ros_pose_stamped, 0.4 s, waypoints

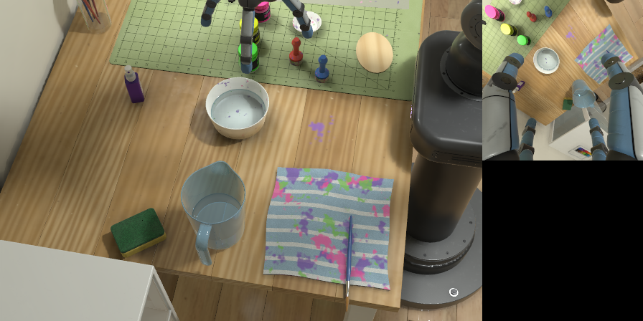R 446 186 378, 0 0 -100, 0 100 0, 150, tips 0 -86 147, 86 0 147, 0 86 147, -86 0 147. Camera 278 918 1226, 15 -48 -86, -98 -19 -6
pose: {position: {x: 0.4465, y: 0.1859, z: 0.3783}, orientation: {x: 0.000, y: 1.000, z: 0.000, w: 0.000}}
gripper: {position: 0.1501}
thumb: {thumb_x: 0.0000, thumb_y: -0.0858, thumb_z: 0.1467}
index: {index_x: 0.0856, index_y: -0.0001, index_z: 0.1468}
middle: {middle_x: 0.0000, middle_y: 0.0856, middle_z: 0.1468}
ring: {ring_x: -0.0856, ring_y: -0.0001, ring_z: 0.1468}

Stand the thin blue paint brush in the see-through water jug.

pose: {position: {x: 0.4300, y: 0.2044, z: 0.3573}, orientation: {x: -0.096, y: 0.995, z: 0.000, w: 0.000}}
gripper: {position: 0.1365}
thumb: {thumb_x: 0.0000, thumb_y: -0.0738, thumb_z: 0.1467}
index: {index_x: 0.0746, index_y: -0.0001, index_z: 0.1468}
middle: {middle_x: 0.0000, middle_y: 0.0746, middle_z: 0.1468}
ring: {ring_x: -0.0746, ring_y: -0.0001, ring_z: 0.1468}
